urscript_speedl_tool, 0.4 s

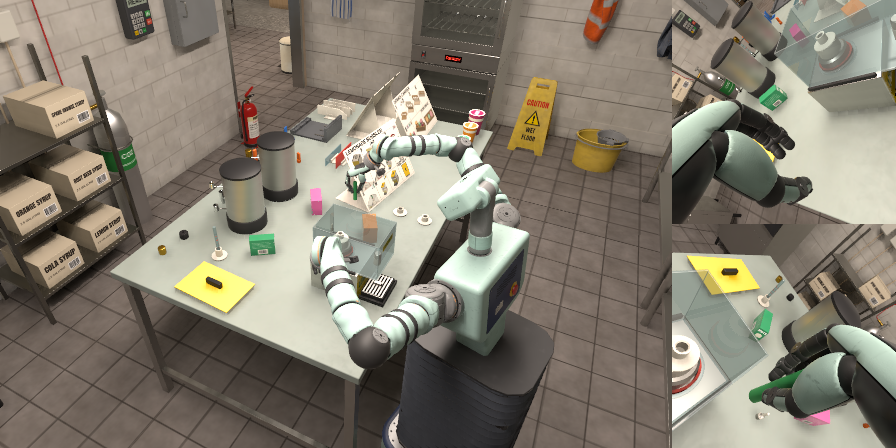R 69 967 1441, 1 100 -2, -97 1 23, 6, tips 13 30 104, 18 49 105, 3 49 105. L -45 993 1032, 0 100 0, 34 0 -94, 30, tips 12 -18 104, 18 -61 105, 3 -61 105. Base. Camera 1314, 0 61 79, 100 0 0

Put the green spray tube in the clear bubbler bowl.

speedl(in_tool([0.200, 0.074, -0.003, 0.01, -0.01, -0.03]), a=5) # right
rq_move(255) # right
set_thumb([0.001, 0.003, -0.002]) # right
set_index([-0.001, 0.003, 0.001]) # right
set_middle([0.000, 0.000, 0.000]) # right
speedl(in_tool([-0.001, 0.001, 0.000, 0.00, 0.00, 0.00]), a=5) # left
rq_move(160) # left
set_thumb([0.000, 0.000, 0.000]) # left
set_index([0.000, 0.000, 0.000]) # left
set_middle([0.000, 0.000, 0.000]) # left
set_base([0.000, 0.000, 0.000])
